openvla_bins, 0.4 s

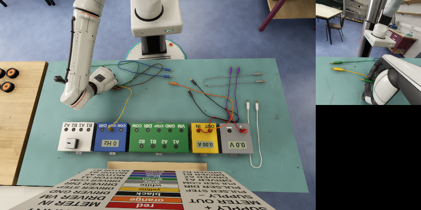R -293 -116 864, -21 14 97, 55 -80 24, 5, tips 25 48 154, 25 85 157, 9 62 105, -14 57 94, -30 55 84. Base. Camera 774, -5 -32 -95

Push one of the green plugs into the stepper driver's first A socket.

129 128 134 128 128 128 8 128 128 128 128 128 128 128 128 128 128 128 128 128 128 128 128 128 128
